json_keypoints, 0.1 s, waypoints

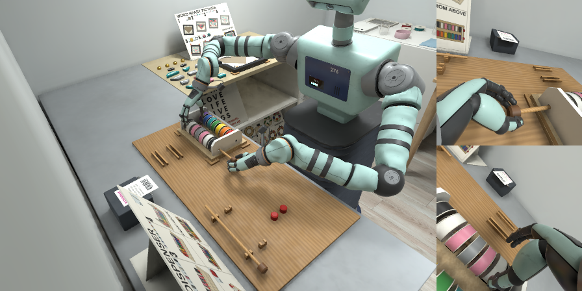R 526 -285 106, -2 0 -100, 100 0 -2, 63, tips 13 2 105, 20 78 106, 6 77 106. L 527 -38 49, -12 -85 -52, -96 -2 26, 20, tips 13 -23 104, 20 -55 105, 6 -56 105. Base. Camera 985 545 704, -44 -65 -62, -80 60 -6
{"right": {"points": [528.6, -285.1, 225.7, 484.5, -285.3, 106.6, 567.6, -285.3, 104.8], "thumb": [12.5, 1.7, 104.8], "index": [19.8, 77.7, 105.8], "middle": [5.7, 77.1, 105.7]}, "left": {"points": [540.7, 63.9, 111.0, 507.3, -38.4, 54.3, 545.8, -37.4, 43.9], "thumb": [12.9, -22.9, 104.4], "index": [20.2, -54.9, 104.5], "middle": [6.0, -55.8, 105.3]}, "base": [0.0, 0.0, 0.000]}

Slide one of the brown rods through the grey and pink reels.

{"right": {"points": [527.1, -301.6, 214.9, 482.8, -301.7, 95.4, 568.7, -301.7, 94.4], "thumb": [12.7, 0.0, 104.6], "index": [19.7, 78.8, 105.7], "middle": [5.6, 78.2, 105.6]}, "left": {"points": [541.4, 66.6, 112.2, 505.2, -35.2, 55.3, 548.3, -34.1, 43.6], "thumb": [12.9, -18.0, 104.4], "index": [20.2, -59.9, 105.0], "middle": [6.0, -60.1, 105.3]}, "base": [0.4, 0.9, 0.000]}
